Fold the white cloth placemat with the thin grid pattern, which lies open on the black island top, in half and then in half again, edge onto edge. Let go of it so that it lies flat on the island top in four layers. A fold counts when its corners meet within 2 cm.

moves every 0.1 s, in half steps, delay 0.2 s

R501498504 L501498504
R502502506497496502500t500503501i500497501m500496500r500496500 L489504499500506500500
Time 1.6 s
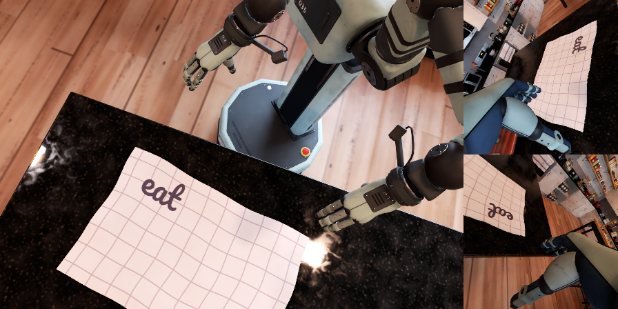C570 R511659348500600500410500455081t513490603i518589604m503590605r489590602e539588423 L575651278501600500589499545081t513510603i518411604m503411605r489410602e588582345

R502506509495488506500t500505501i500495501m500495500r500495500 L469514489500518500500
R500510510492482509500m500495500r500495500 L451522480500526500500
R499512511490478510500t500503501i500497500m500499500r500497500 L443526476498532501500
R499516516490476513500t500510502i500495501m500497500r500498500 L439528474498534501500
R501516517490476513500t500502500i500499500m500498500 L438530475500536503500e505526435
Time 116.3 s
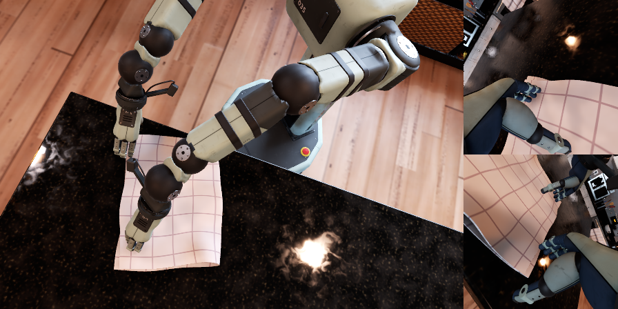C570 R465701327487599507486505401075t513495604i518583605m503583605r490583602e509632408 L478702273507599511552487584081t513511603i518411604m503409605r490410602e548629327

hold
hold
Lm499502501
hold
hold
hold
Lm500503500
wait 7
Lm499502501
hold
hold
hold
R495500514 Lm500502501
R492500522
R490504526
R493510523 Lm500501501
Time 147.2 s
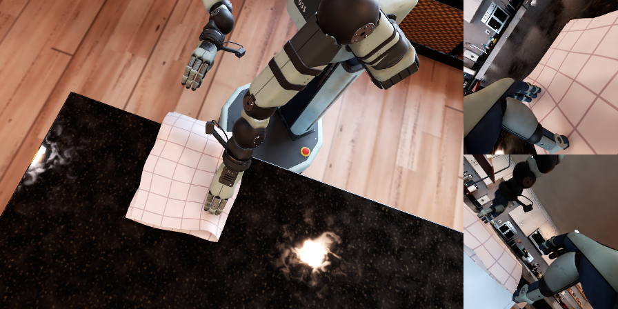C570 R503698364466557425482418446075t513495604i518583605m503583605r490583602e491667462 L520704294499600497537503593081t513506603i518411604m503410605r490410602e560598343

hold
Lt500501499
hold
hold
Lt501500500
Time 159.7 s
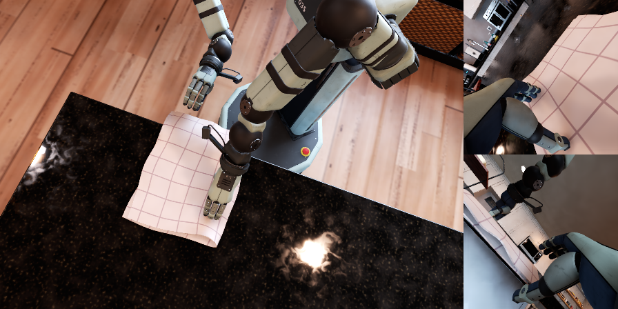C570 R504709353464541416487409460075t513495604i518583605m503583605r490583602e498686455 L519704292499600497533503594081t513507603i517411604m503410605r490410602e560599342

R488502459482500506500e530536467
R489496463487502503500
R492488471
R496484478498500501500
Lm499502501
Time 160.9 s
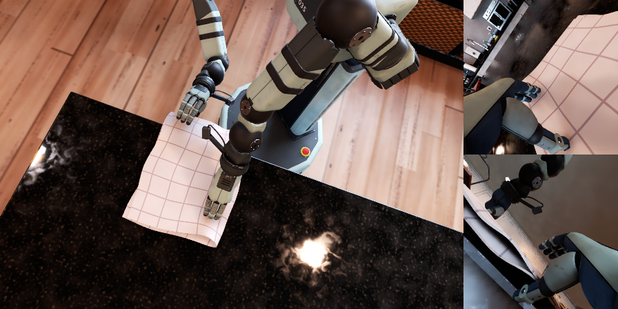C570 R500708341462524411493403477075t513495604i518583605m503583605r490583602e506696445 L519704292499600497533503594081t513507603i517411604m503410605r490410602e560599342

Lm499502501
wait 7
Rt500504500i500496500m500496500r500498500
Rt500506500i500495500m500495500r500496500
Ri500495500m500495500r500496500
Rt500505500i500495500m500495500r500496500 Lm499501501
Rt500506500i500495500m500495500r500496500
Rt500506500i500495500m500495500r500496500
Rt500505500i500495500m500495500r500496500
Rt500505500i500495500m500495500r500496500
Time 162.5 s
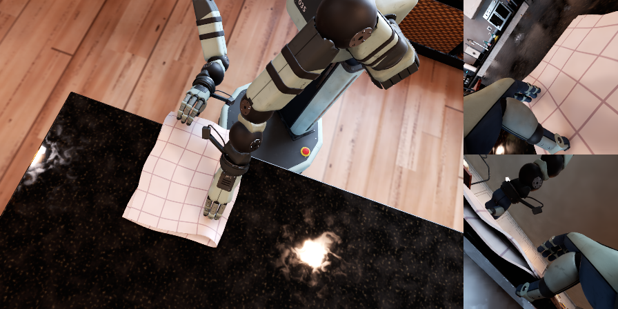C570 R500708341462524411493403477060t513503604i518575605m503576605r490578602e506697445 L519704292499600497533503594081t513507603i517411604m503410605r490410602e560599342

Rt500505500i500495500m500495500r500495500
Rt500505500i500495500m500495500r500495500
Rt500505500i500495500m500495500r500495500
Rt500504500i500495500m500495500r500495500
Rt500504500i500495500m500495500r500495500
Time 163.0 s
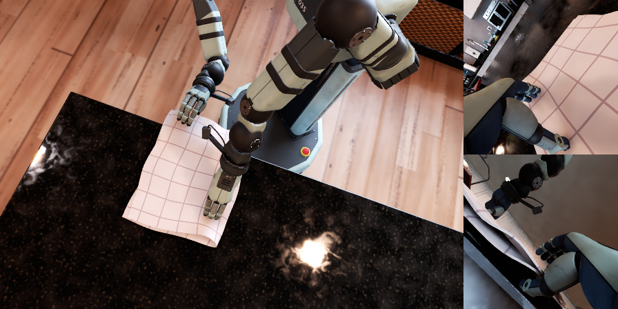C570 R500708341462524411493403477045t513510604i518567605m503568605r490571602e506697445 L519704292499600497533503594081t513507603i517411604m503410605r490410602e560599342

Rt500504500i500495500m500495500r500495500
Rt500504500i500495500m500495500r500495500
Rt500504500i500495500m500495500r500495500
Rt500504500i500495500m500495500r500495500
Rt500504500i500495500m500495500r500494500
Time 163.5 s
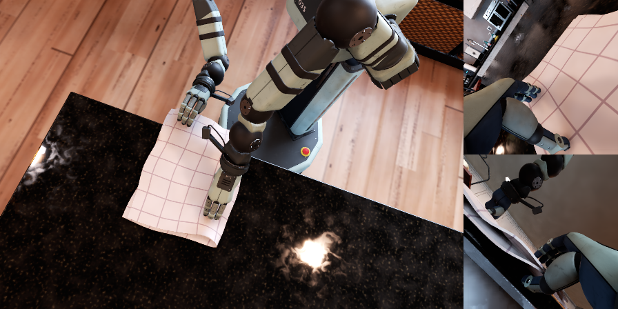C570 R500708341462524411493403477031t513516604i518560605m503561605r490564602e506697445 L519704292499600497533503594081t513507603i517411604m503410605r490410602e560599342

Rt500504500i500495500m500495500r500494500
Rt500504500i500495500m500495500r500494500
Rt500504500i500495500m500495500r500494500
Rt500504500i500495500m500495500r500494500
Rt500505500i500495500m500495500r500494500
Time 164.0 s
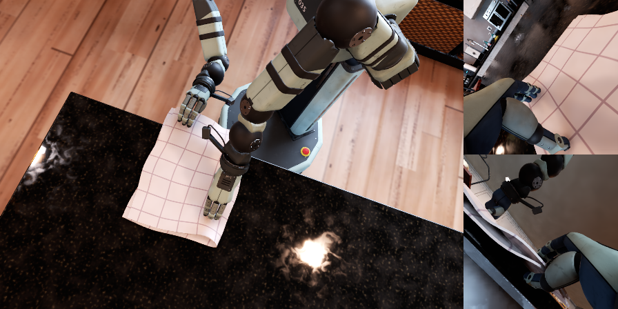C570 R500708341462524411493403477018t513522604i518552605m503553605r490555602e506697445 L519704292499600497533503594081t513507603i517411604m503410605r490410602e560599342

Rt500505500i500494500m500495500r500494500
Rt500505500i500494500m500495500r500494500
Rt500506500i500493499m500495500r500494500
Rt500508499i500492497m500494499r500494499
Rt500504499i500497499m500493499r500494499
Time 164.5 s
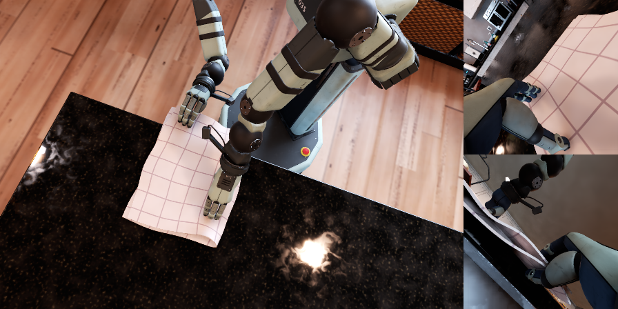C570 R500707341462524411493403477008t513526605i518546606m503546606r490546603e506697445 L519704292499600497533503594081t513507603i517411604m503410605r490410602e560599342

Rt500507498i499495498m500496498 Lm498501501
Rt501521494i498489496m501494497
Rt503535486i498482492m501491495
Rt506543476i497475487m501487492r502494497
Rt506542477
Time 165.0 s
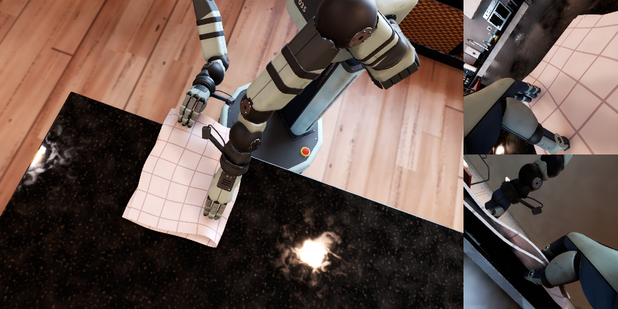C570 R500707341462524411493403477008t512524606i518545606m503544606r489541603e506696445 L519704292499600498533503594081t513507603i517411604m503410605r490410602e560599342

Lm499502501
Rr501493496 L504504499
L504486499
Rt505541477m500486492r500493496 L507466499503502500500t500501500
Rr501494497 L514448499503506500500t500503500
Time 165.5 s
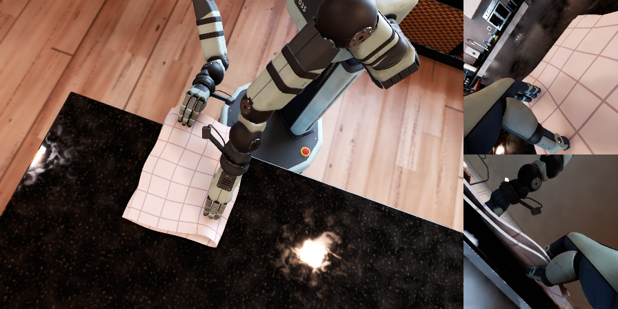C570 R500707341461523411493403478004t513527605i518544606m504545606r490542603e506696445 L519704292500600498533502594081t513507603i517411604m503410605r490410602e560599342

Rr501494497 L520446500500514500500t500504500m501499499
R503506500503500498500 L523460497500526500500
R502506499505500496500 L526470495500534500500t500501500
R502506499506500498500 L529474492500536500500
R503504500506500498500 L532474493500538500500
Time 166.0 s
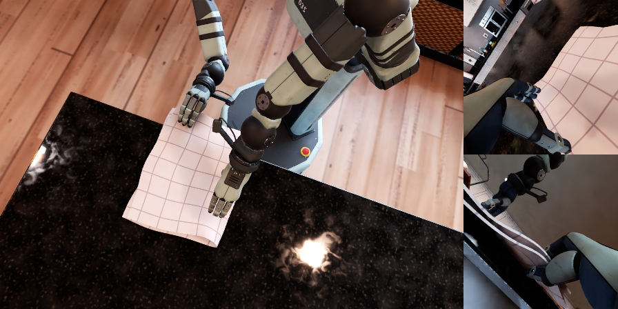C570 R500707340462523411493403478004t513527605i518544606m503545606r489543603e506696445 L523693292500600499543501590081t513511603i517411604m503411605r490410602e570591342

L534474494500538500500
R501504502505500496500 L534474494500538500500
R501504502506500498500 L534474494500538500500
R501504502506500498500 L534476494500538500500
L532478495499536498500
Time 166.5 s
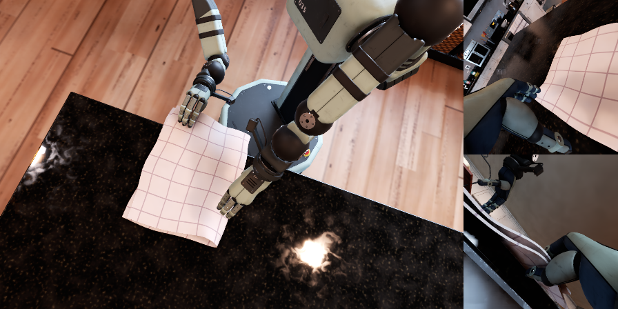C570 R500706340462526411492403475004t513528605i518544606m503545606r489543603e505695445 L531687290500600500571501571081t513510603i517411604m503411605r490410602e585585335

R501504502505500496500 L530480497499536498500
L529484498500538500500e541502481
R501504502506500498500 L526488498500538500500e525502486
R501502502 L526490498500538500500e511502491
R501502502506500498500 L526488498500536500500e504502492
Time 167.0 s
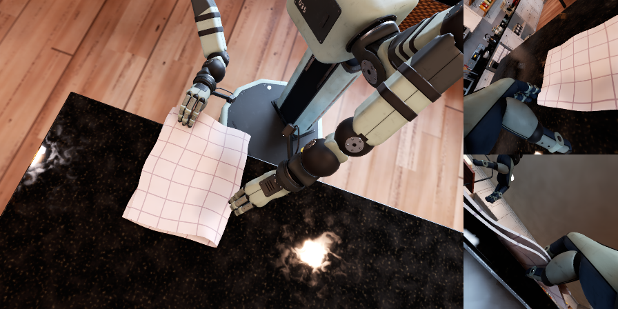C570 R500706340462529412491404472004t513528605i518544606m503545606r489543603e504694446 L539682289500600500590500543081t513510603i517411604m503411605r490410602e601584329

L526490498499536498500e501504492
R501502502503500498500 L526490498499538498500e497506490
R501502502503500498500 L526490498500538500500e491508489
R501502502506500498500 L526490498500536500500e489508489
L524490499500536500500e489508486
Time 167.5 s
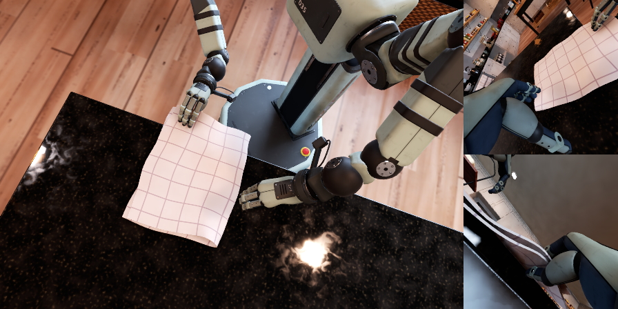C570 R500706340462532413490405470004t513527605i518544606m503544606r489543603e503693447 L545679288500600500600500509081t513510603i517411604m503411605r490410602e603584327

R501502504 L524490499500538500500e487510483
L527490499500538500500e484512482
L522492498500530500500e486512485
L511496501500516500500
hold
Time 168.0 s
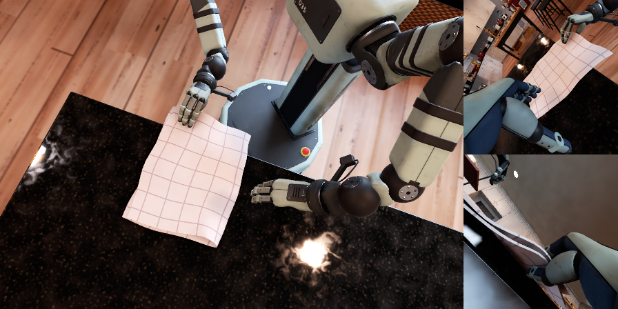C570 R500706340462534414490406468004t513527605i518544606m503544606r489542602e502692447 L552676287500600500597500475081t513510603i517411604m503411605r490410602e600586324

hold
hold
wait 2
L500498503
L498498504
hold
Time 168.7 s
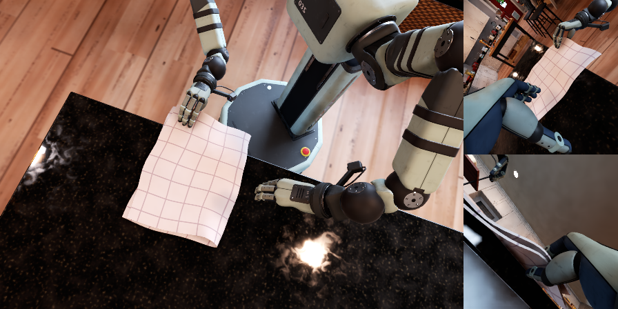C570 R500706340462534414490406468004t513527605i518544606m503544606r489542602e502692447 L553676286500600500595500469081t513510603i517411604m503411605r490410602e599587323

hold
hold
R500488510509500495500
R499472521521500491500
R497458535530500490500
R499454544534498489500
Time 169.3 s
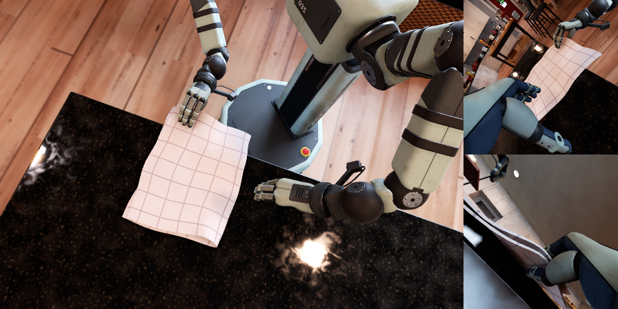C570 R500705341463536414489407466004t513528605i518544606m503544606r489542602e501691448 L553676287500600500595500469081t513510603i517411604m503411605r490410602e599587323

R500454533534498489500
R499456516534498489500
R498462497536498487500
R495464484537500489500
R496466478535500490500
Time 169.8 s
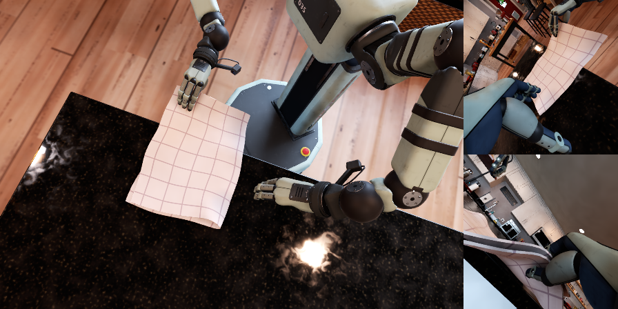C570 R500695348468562429481422441003t513528605i518544606m503543606r490541602e492670459 L553676287500600500595500469081t513510603i517411604m503411605r490410602e599587323

R493468478535500490500e497384457 Le499500498
R490470480537500489500e507390447
R491472479539500488500e515410438
R492474476539502485500
R490478475537502486500
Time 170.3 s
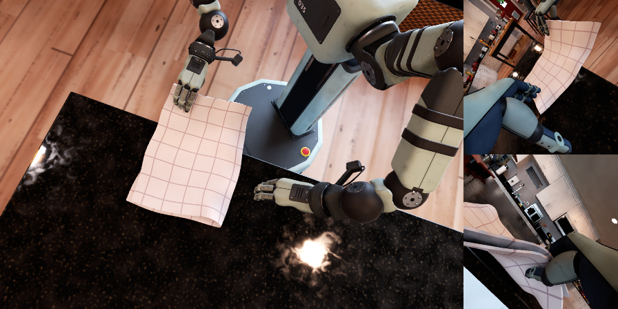C570 R498687343475584452475446419003t513527605i518544606m503542605r490540601e490642451 L553676287500600500595500469081t513510603i517411604m503411605r490410602e599587323

R489480473537502489500
R490482470537500489500i497476487
R491484469537500489500
R491484469537500489500
R491486469536500487500m501489494
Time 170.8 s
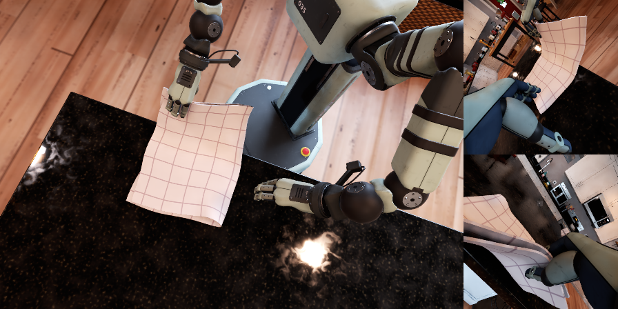C570 R495682336485597483470479407003t513527606i518543606m503542605r490539601e496626434 L553676287500600500595500469081t513510603i517411604m503411605r490410602e599587323

R491490466531500488500
R488496456514500495500
R483502445494500502500
R480508445486502505500
R482510453486502505500
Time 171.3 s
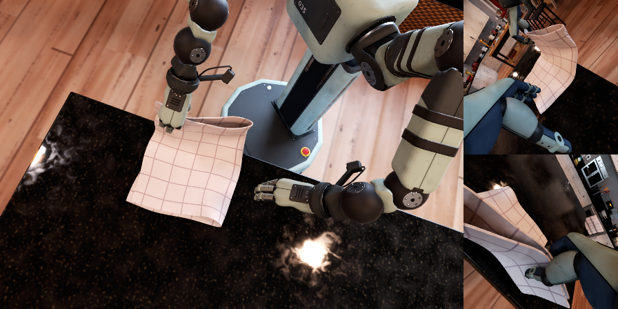C570 R493679327494599509470507405003t513527606i518543606m504542605r490539601e510621412 L553676286500600500595500469081t513510603i517411604m503411605r490410602e599587323

R489506473491500505500
hold
R501498502
hold
hold
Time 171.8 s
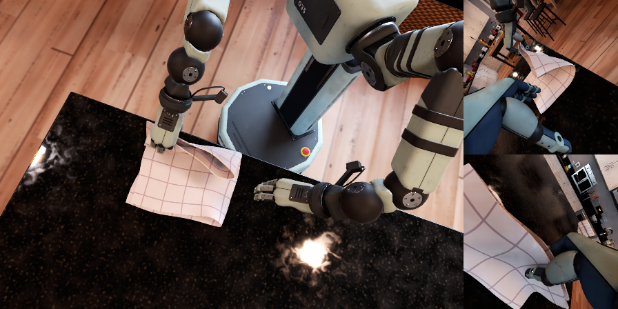C570 R489681316491600501469498405003t513527606i518543606m504542605r490539601e514626406 L553676286500600500595500469081t513510603i517411604m503411605r490410602e599587324

hold
hold
hold
hold
hold
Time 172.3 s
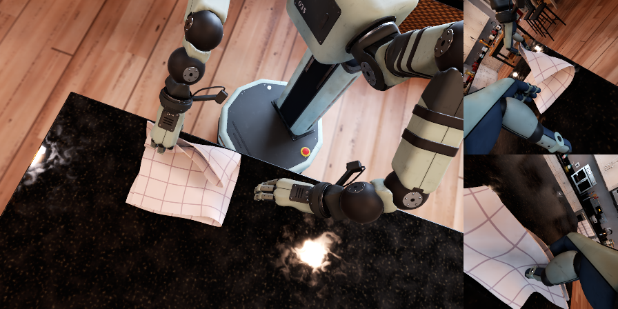C570 R489681316491600501469498405003t513527606i518543606m504542605r490539601e514626406 L553676287500600500595500469081t513510603i517411604m503411605r490410602e599587323

hold
hold
hold
hold
hold
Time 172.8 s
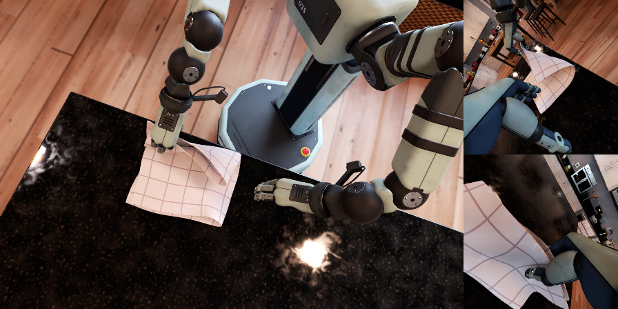C570 R489681316491600501469498405003t513527606i518543606m504542605r490539601e514626406 L553676287500600500595500469081t513510603i517411604m503411605r490410602e599587323

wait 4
R497504487491500502500
R494510469482498503500
R493516458478498507500
R490516452476498508500
R492518451473496508500
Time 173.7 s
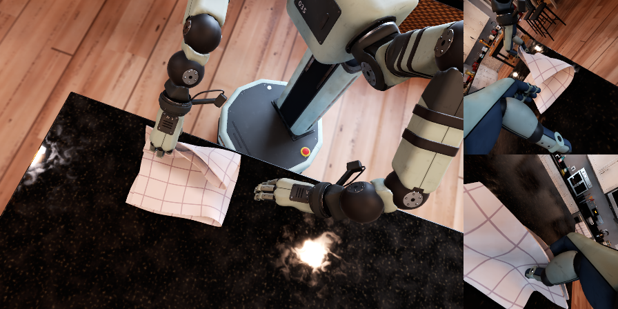C570 R488682313490599495470492405003t513527606i518543606m504542605r490539601e513628406 L553676287500600500595500469081t513510603i517411604m503411605r490410602e599587323

R492520453472496506500
R492526461475496507500
R494532469479498506500
R497534477484498505500
R498530484488498504500t505541477
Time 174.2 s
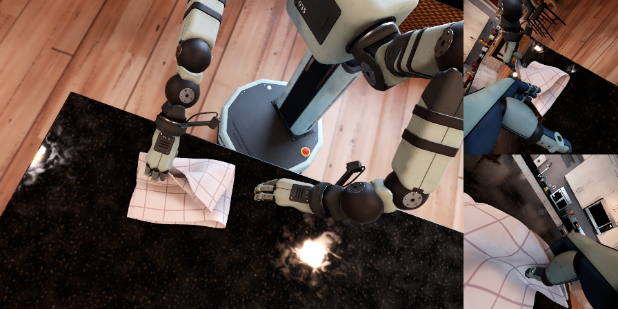C570 R485688299484595474474470408003t513527606i518544606m504543605r490540601e512638403 L553676287500600500595500469081t513510603i517411604m503411605r490410602e599587324

R499518493491498502500
R502508499496500501500
hold
hold
hold
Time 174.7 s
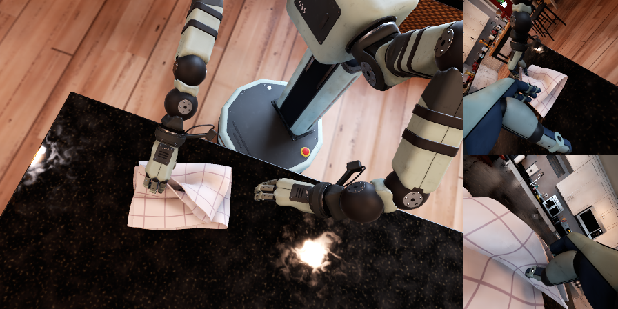C570 R484694294481592465476461411003t513528605i518544606m504543606r490540602e512645402 L553676287500600500595500469081t513510603i517411604m503411605r490410602e599587324

R501502507500490500500
R501504512502482499500
R503506513502478499500
R503508513502480499500
R503508510502488499500
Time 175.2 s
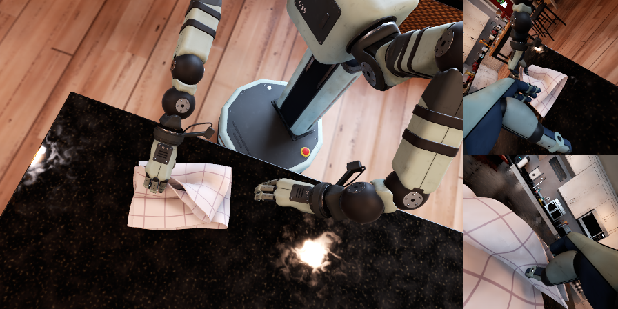C570 R484694295483592464482461410003t514528605i518544606m504543606r490540602e511645402 L553676287500600500595500469081t513510603i517411604m503411605r490410602e599587323

hold
R504504505502498499500
hold
hold
R501504504t500523491i499488495m499501498r500507500
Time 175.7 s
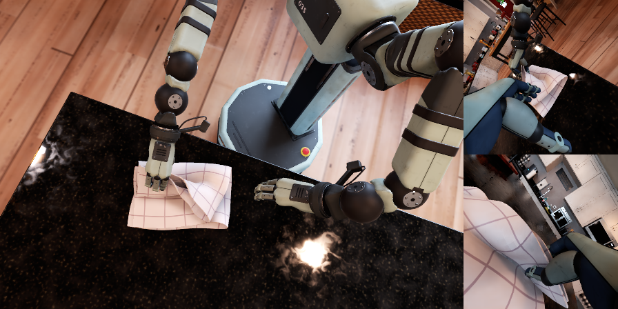C570 R485695296487592463490462408003t514528605i518544606m504543605r490540601e510645404 L553676287500600500595500469081t513510603i517411604m503411605r490410602e599587323

Rt498514496i499507501m499507500r501507500
Rm500507500r501509501
Ri498514502m500514504r501515504
Ri500514501m500516504r500515504
Ri501514501m500516504r499515503
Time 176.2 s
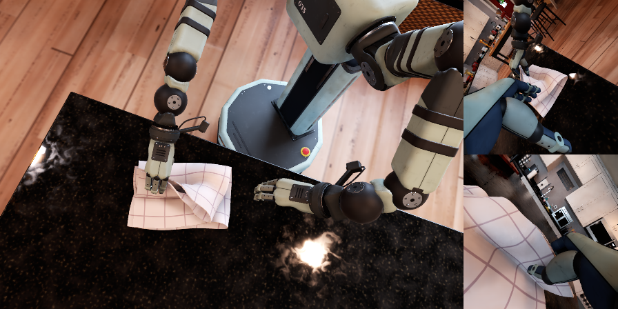C570 R485696296487592464490463408005t513534604i517553608m504551606r491549602e510645403 L553676286500600500595500469081t513510603i517411604m503411605r490410602e599587323

Rm500516502r499516501
Ri500507500m500517501r499516500
Ri500508499m500517499r499516499
Ri500508499m500517498r499516498
Ri500508499m500516497r499516496
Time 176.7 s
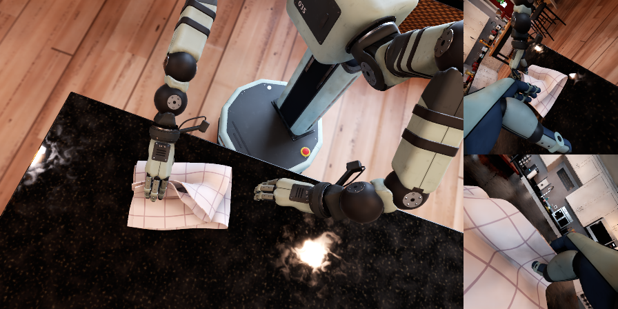C570 R485696296487592464490463408018t512542601i517568609m503577611r490575606e510645404 L553676287500600500595500469081t513510603i517411604m503411605r490410602e599587324

Rm500515496r499516495
Ri501507499m500513495r499514494
Ri501508498m500511495r499513494
R502496506i501508498m500510494r499510494
R502496509i500508498m500508495e495510504
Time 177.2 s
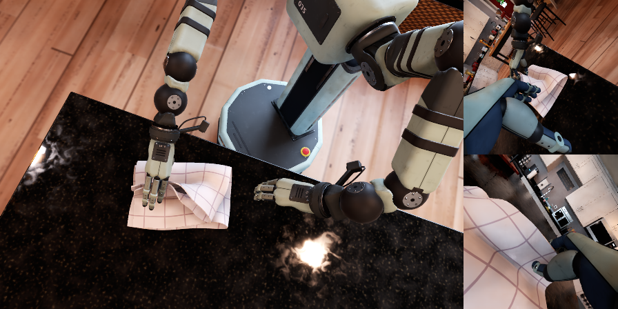C570 R485696296487592464490463408035t512542601i518578607m503601605r488599600e510645404 L553676287500600500595500469081t513510603i517411604m503411605r490410602e599587324

R502496509e495508506
Ri500507498r500501499
Ri501508497
Ri501508497
Ri501507497
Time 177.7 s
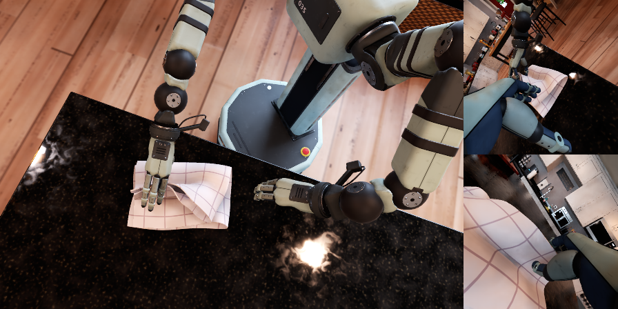C570 R485695297487592464490462408044t512542601i518588605m503610600r487607594e509646405 L553676287500600500595500469081t513510603i517411604m503411605r490410602e599587323

Ri500507497
Ri500507496
Ri500507496
Ri501507496
hold
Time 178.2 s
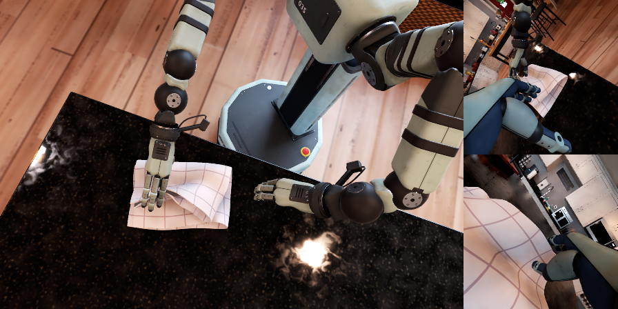C570 R485695297487592464490462408049t512542601i519597601m503610600r487607594e509646405 L553676287500600500595500469081t513510603i517411604m503411605r490410602e599587323

Ri501506496
Ri500505497
hold
hold
R497488525502502499500 L488500501499494496500
